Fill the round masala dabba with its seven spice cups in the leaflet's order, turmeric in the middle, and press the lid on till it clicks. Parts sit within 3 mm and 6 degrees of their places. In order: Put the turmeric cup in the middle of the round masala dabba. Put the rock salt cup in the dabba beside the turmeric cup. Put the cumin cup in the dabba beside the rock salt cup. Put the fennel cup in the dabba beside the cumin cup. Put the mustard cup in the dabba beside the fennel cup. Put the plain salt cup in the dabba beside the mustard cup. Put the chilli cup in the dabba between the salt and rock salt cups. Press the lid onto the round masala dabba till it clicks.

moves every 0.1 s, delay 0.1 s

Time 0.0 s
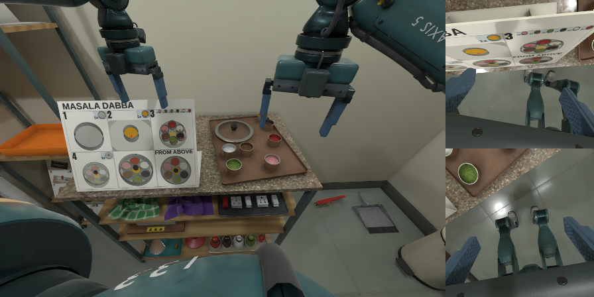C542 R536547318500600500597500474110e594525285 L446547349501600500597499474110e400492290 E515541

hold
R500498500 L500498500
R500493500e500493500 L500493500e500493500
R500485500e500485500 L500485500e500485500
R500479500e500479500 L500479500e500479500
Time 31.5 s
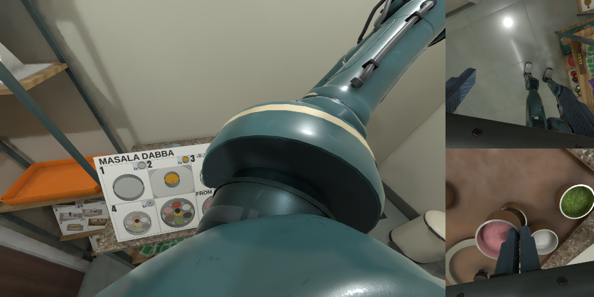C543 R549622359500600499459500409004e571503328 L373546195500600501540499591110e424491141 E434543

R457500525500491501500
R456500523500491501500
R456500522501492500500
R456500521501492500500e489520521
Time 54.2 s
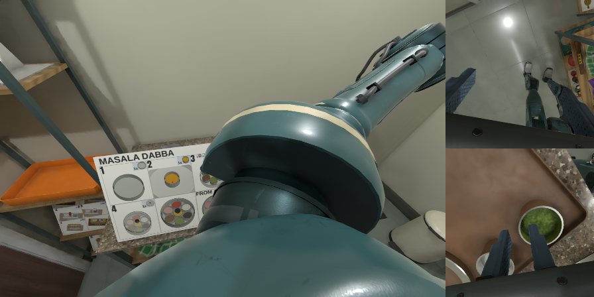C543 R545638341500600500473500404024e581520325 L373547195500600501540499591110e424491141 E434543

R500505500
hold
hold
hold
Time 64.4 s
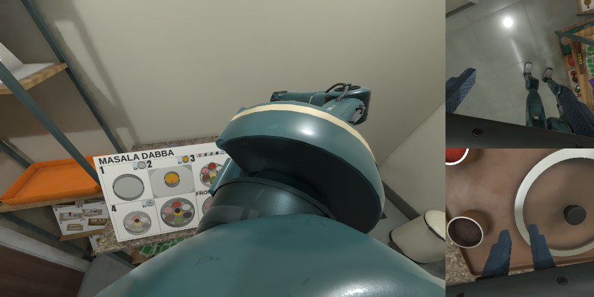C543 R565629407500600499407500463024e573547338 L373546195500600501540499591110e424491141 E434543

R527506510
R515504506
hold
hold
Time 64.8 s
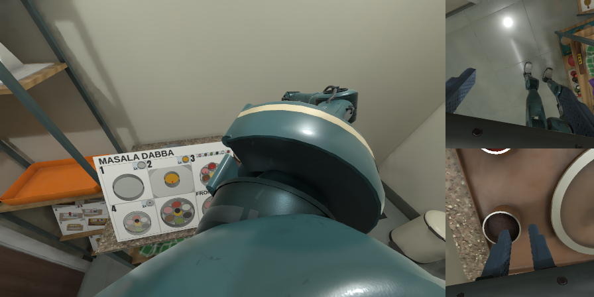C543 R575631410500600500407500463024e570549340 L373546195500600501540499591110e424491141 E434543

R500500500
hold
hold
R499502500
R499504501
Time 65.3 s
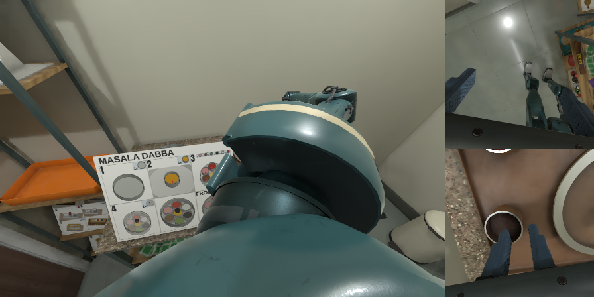C543 R575631410500600500407500463024e570549340 L373546195500600501540499591110e424491141 E434543

R499509502e496509500
R500514501e494511503
R500516500
R500515501
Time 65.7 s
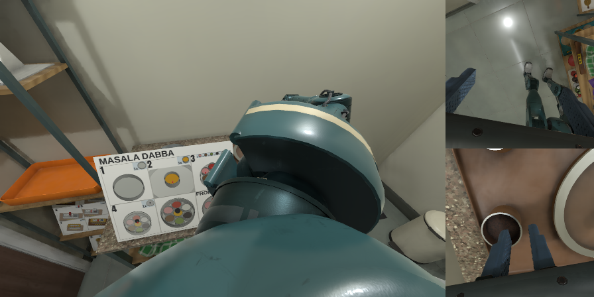C543 R575637410500600500407500463024e568553342 L373547195500600501540499591110e424491141 E434543

R500510501
R500505500
Re501504499
R501501500
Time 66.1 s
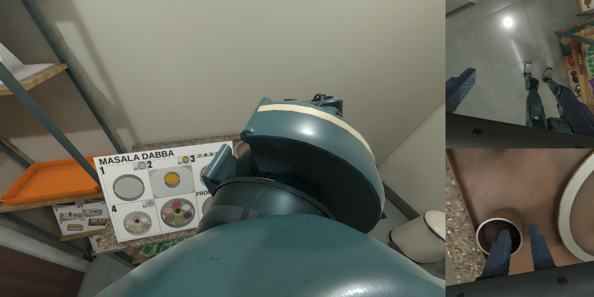C543 R575640410500600500407500463024e566555342 L373547195500600501540499591110e424492141 E434543

hold
R500500500500500500476
hold
hold
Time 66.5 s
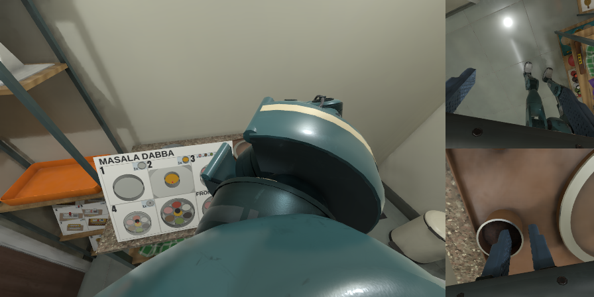C543 R575640410500600500407500463015e566556342 L373547195500600501540499591110e424491141 E434543

hold
hold
hold
hold
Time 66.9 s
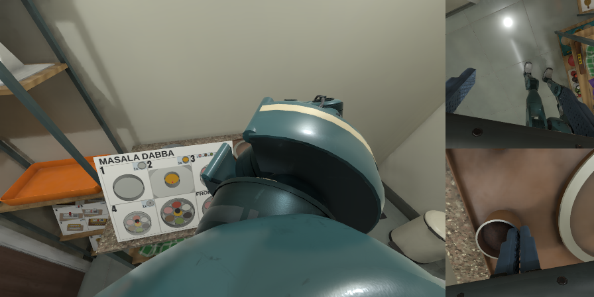C543 R575640410500600500407500463004e566556342 L373547195500600501540499591110e424491141 E434543

R500498500
R499494500
R493485498500502500500
R486476496500506500500
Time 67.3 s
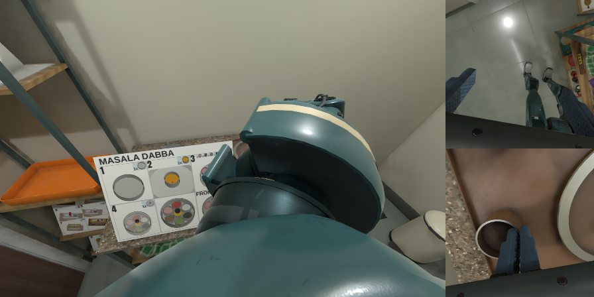C543 R573637410500600500407500464004e568553341 L373547195500600501540499591110e424491140 E434543

R473470493500511500500
R462469491500515501500e514485490
R455476491499517501500
R454485490499519501500
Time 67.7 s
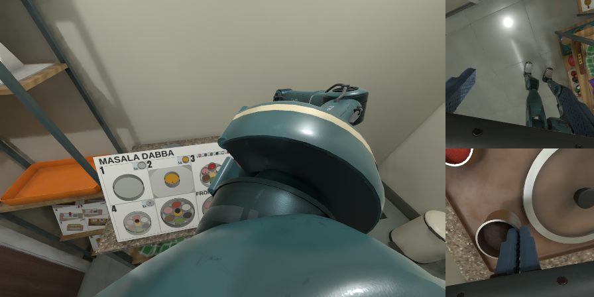C543 R559624407500600500401500484004e574546338 L373547195500600501540499591110e424491141 E434543

R452494490499519501500
R452499490500520501500e495498505
R452500490500520500500e491500509
R453500490500519500500e489499511
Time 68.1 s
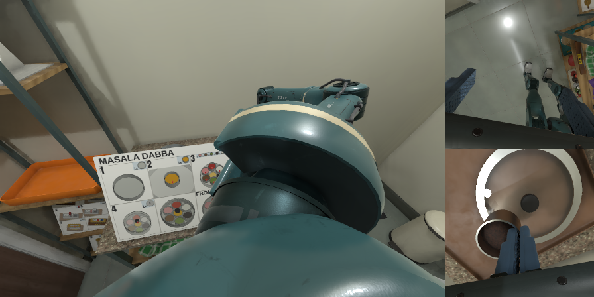C543 R539623403500600500401500513004e571545340 L373547195500600501540499591110e424491141 E434543

R452500490500519500500e486498513
R452499490499520501500e484499514
R452499490499520501500e482499514
R454500490500519500500
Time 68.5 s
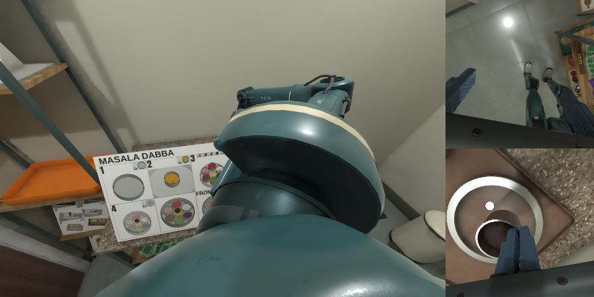C543 R519623398500600500408500540004e565544345 L373547195500600501540499591110e424491141 E434543

R453499490500519500500
R453500489500520500500
R452500490500520501500
R453500490500519500500
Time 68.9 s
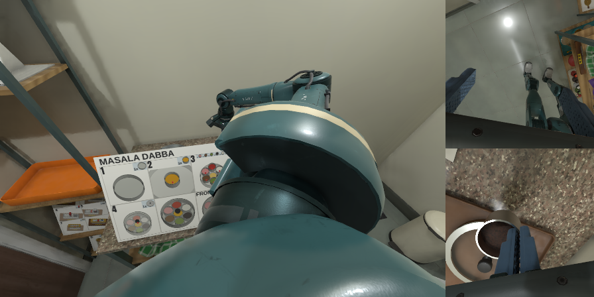C543 R498624394500600500424500565004e554542352 L373547195500600501540499591110e424492141 E434543

R454499490500519500500
R453499490500519501500
R452499490500520501500
R452499490500520500500
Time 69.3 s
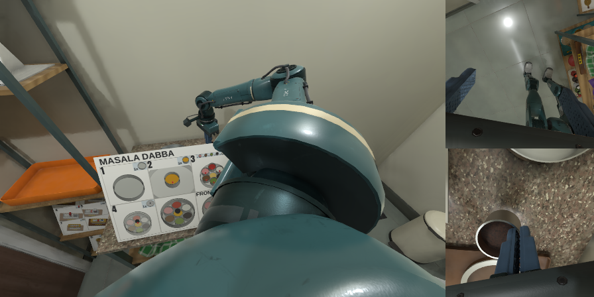C543 R478624390500600500445500583004e540541358 L373547195500600501540499591110e424492141 E434543

R453500491500519500500
R454502491500519501500
R457506491500518501500
R463509492500515500500e462499503
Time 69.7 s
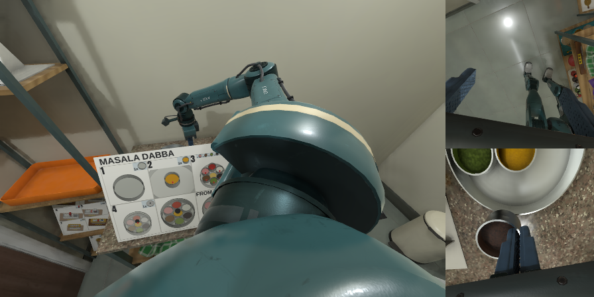C543 R459625386500600500470500595004e523540361 L373547195500600501540499591110e424492141 E434543

R475508494500510500500
R486504498500505501500
R496502499
hold
